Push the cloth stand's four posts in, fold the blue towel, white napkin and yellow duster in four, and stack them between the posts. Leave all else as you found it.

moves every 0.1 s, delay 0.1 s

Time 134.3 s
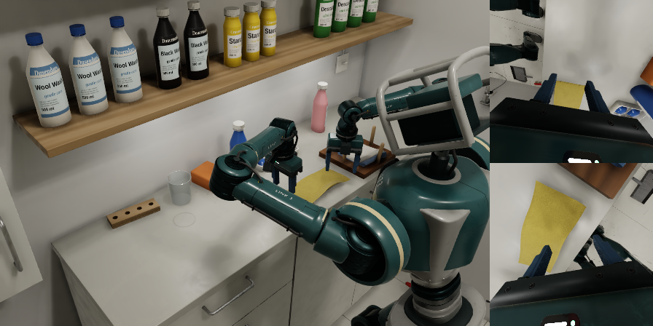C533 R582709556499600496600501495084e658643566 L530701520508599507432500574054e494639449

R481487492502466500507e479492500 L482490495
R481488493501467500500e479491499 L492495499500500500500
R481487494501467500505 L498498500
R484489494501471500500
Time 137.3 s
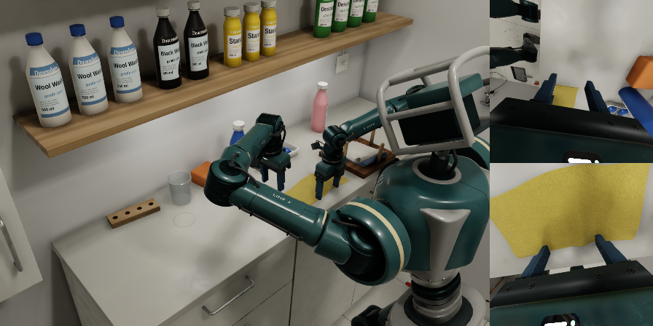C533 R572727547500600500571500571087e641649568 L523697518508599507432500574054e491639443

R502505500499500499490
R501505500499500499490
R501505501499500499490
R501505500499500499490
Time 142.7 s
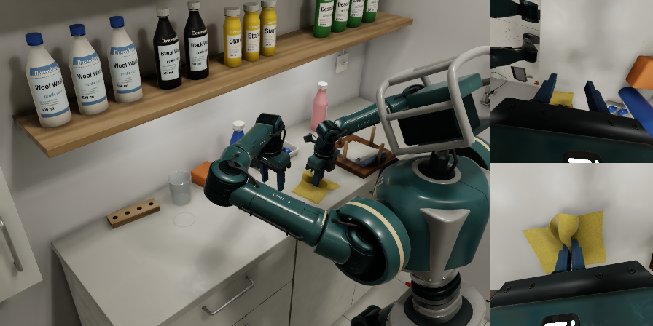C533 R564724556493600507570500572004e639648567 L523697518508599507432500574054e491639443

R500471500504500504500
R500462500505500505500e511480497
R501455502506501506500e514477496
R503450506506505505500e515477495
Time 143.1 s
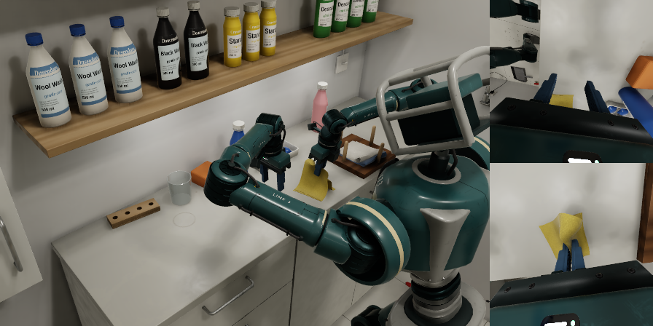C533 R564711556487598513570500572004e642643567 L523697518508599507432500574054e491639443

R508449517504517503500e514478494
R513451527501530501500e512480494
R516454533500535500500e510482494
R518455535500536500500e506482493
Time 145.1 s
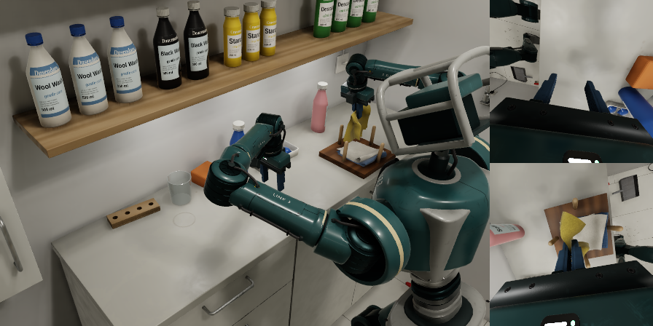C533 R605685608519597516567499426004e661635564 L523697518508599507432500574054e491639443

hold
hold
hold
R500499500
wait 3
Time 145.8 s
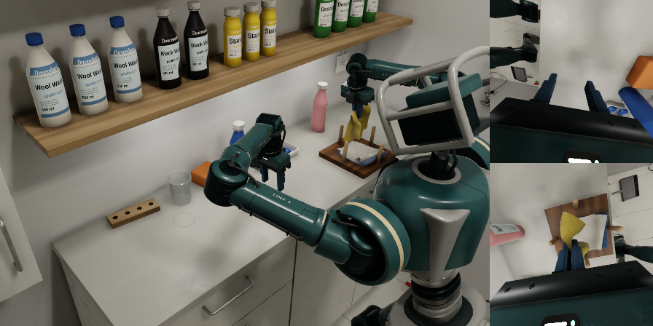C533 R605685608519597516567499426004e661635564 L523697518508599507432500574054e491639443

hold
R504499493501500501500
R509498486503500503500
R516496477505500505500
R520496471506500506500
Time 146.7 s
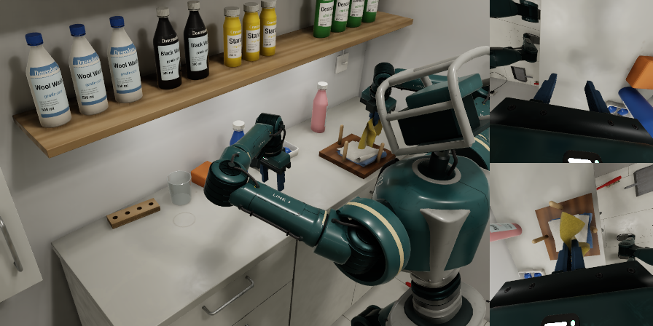C533 R616685592506595530567518428004e685642556 L523697518508599507432500574054e491639443

R500521500
R496519504499500499500
R493517508497500498500
R490516511495500496500
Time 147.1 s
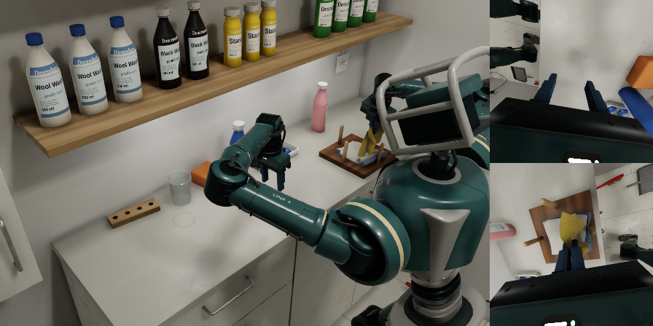C533 R616693592507595529567517428004e685644557 L523697518508599507432500574054e491639443

R487515515492500493500
R484514517490500491500
R484515517488500488500
R486517516486500486500
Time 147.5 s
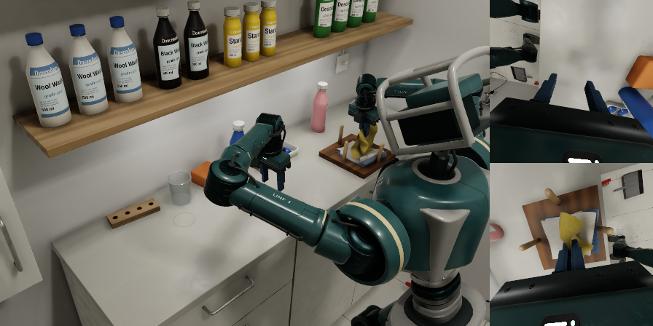C533 R610699599518597516568499427004e673641562 L523697518508599507432500574054e491639443

R487518515485500486500
R488517513486500487500
R491514510489500489500
R494511507492500492500
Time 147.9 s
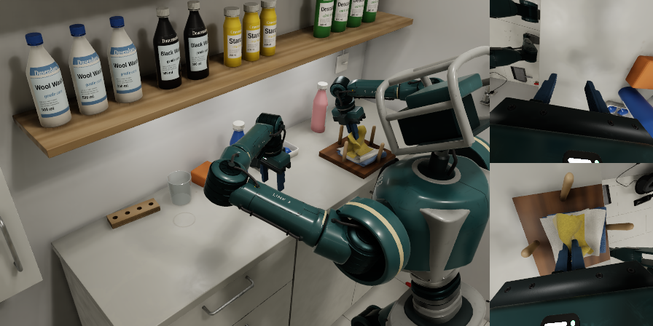C533 R604707605538592495565470430004e649643567 L523697518508599507432500574054e491639443

R497506504495500496500
hold
hold
hold
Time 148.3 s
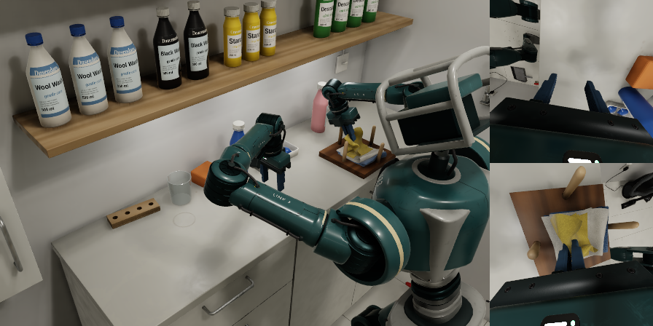C533 R603709606543590490563462432004e639646567 L523697518508599507432500574054e491639443

R500500500501500500520
hold
hold
hold
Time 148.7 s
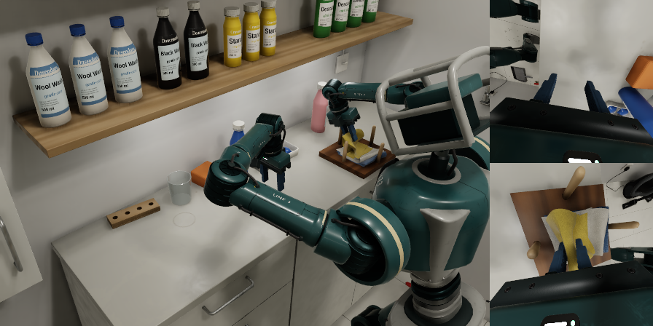C533 R603709606543590491563463432022e639646567 L523697518508599507432500574054e491639443

R500499501
R499494501
R497488500500500500505
R496480500e494488498
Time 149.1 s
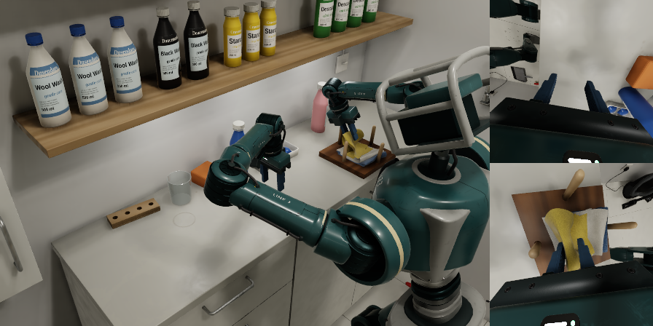C533 R603708606543590491563463432024e639646567 L523697518508599507432500574054e491639443

R497476500500500501500
R500478500503501509494
R503482499507502518487
R505486498508503521500
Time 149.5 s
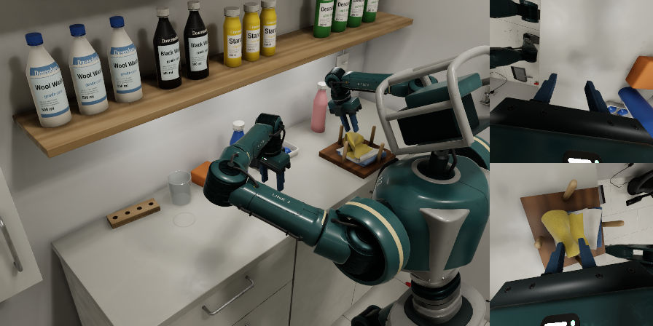C533 R602698606534594493566471430023e641640566 L523697518509599507432501574054e491639443

R505491497506502518500
R502496498503501511500
R500499500501501504500
R500500500
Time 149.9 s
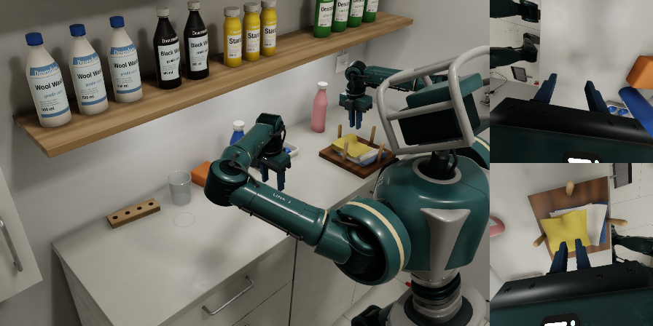C533 R603695606513599500568491427016e660639565 L523697518508599507432500574054e491639443

hold
R500501501500500500500
R500506506501500503500
R499511512502500506500
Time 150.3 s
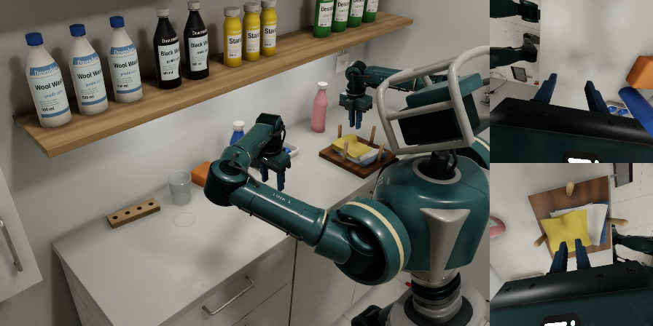C533 R603695606512599501568492427016e660639565 L523697518508599507432500574054e491639443

R499517519504500509500
R499521523505500512497
R499524520504500511500
R499525515504500509500
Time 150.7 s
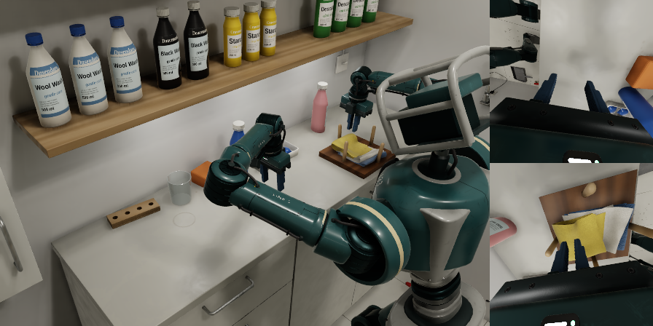C533 R603705615496600506568507427013e665645565 L523697518508599507432500574054e491638443

R499525508503500505500
R500525502502500502500
R502521497
R505515494
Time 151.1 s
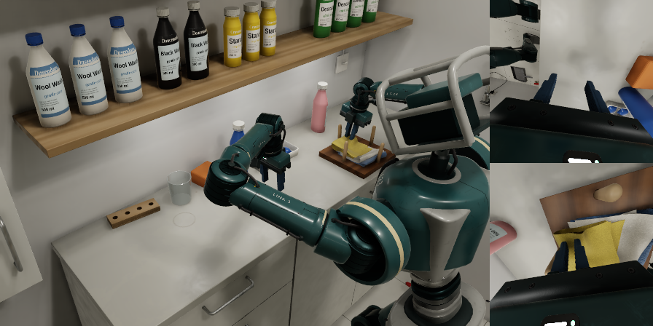C533 R603715617492599510567513427013e667649565 L523697518508599507432500574054e491638443

R507509492500500501500
R508504492
R505495495
R502486497499500499500
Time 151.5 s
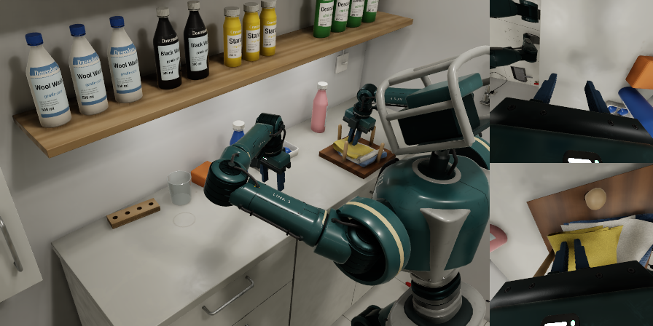C533 R606716614491599510567513427013e671650564 L523697518508599507432500574054e491638443

R501474498498500498500e498489499
R501464496498500497520e496484499
R500459490500500496500
R499459483503500495533
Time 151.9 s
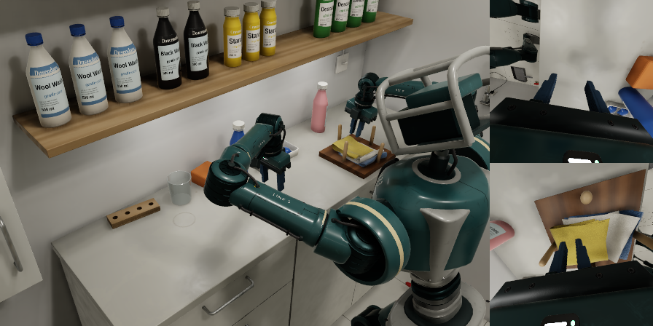C533 R606702611495600508568510427026e671644563 L523697518508599507432500574054e491639443

R499463477504501495500
R498466471504501495529
R496470466
R496474462500500499523
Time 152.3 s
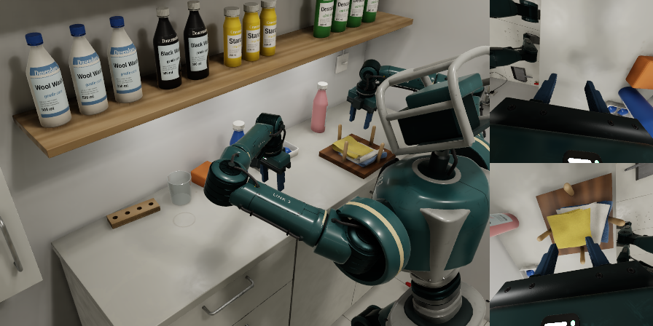C533 R605689601501599514568509427058e673640562 L523697518508599507432500574054e491639443

R496477461
R496480464500500500509e504490495
R497485473
R498490483 L500500500
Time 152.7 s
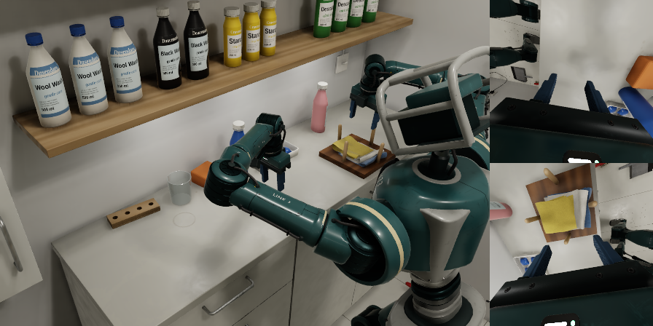C533 R603678585501599515568510427080e676636559 L523697518508599507432500574054e491639443

R499496492
hold
hold
hold
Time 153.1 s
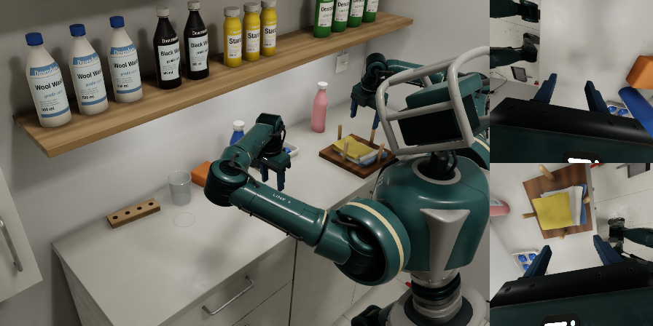C533 R603677582501599514568509427080e676635559 L523697518508599507432500574054e491639443

hold
hold
hold
hold
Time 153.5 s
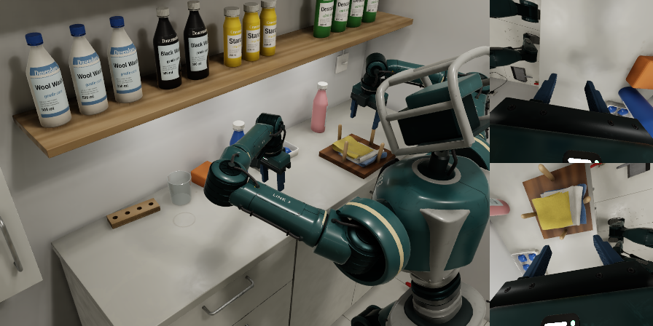C533 R603677582501599514568509427080e676635559 L523697518508599507432500574054e491639443

hold
hold
hold
hold
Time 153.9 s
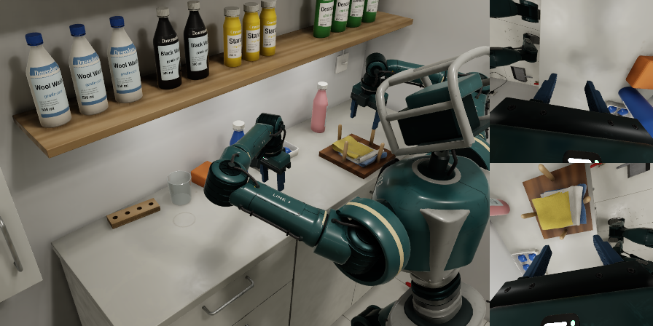C533 R603677582501599514568509427080e676635559 L523697518508599507432500574054e491639443

done
